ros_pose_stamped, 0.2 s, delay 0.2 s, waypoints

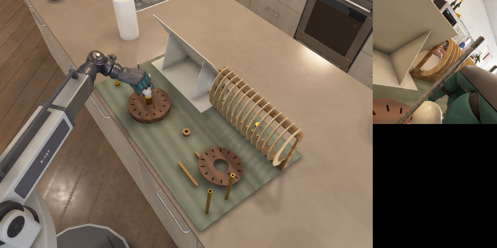R 680 279 1051, 30 -28 -91, 68 -61 41, 24, tips 7 15 122, 23 73 124, 6 36 84, -9 31 76, -18 32 67. Base. Camera 335 -505 1918, 35 49 -80, 82 -58 0
pose: {position: {x: 0.6799, y: 0.2795, z: 1.0513}, orientation: {x: 0.895, y: 0.395, z: 0.080, w: 0.194}}
gripper: {position: 0.0241}
thumb: {thumb_x: 0.0072, thumb_y: 0.0154, thumb_z: 0.1222}
index: {index_x: 0.0230, index_y: 0.0734, index_z: 0.1239}
middle: {middle_x: 0.0058, middle_y: 0.0357, middle_z: 0.0835}
ring: {ring_x: -0.0086, ring_y: 0.0312, ring_z: 0.0764}
little: {little_x: -0.0179, little_y: 0.0325, little_z: 0.0667}
base: {forward: 0.0000, left: 0.0000, turn_left: 0.000}

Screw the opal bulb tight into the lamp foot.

pose: {position: {x: 0.6799, y: 0.2795, z: 1.0513}, orientation: {x: 0.893, y: 0.397, z: 0.087, w: 0.194}}
gripper: {position: 0.0038}
thumb: {thumb_x: -0.0006, thumb_y: 0.0307, thumb_z: 0.1222}
index: {index_x: 0.0311, index_y: 0.0581, index_z: 0.1222}
middle: {middle_x: 0.0063, middle_y: 0.0356, middle_z: 0.0831}
ring: {ring_x: -0.0086, ring_y: 0.0313, ring_z: 0.0760}
little: {little_x: -0.0178, little_y: 0.0321, little_z: 0.0664}
base: {forward: -0.0002, left: 0.0000, turn_left: 0.000}
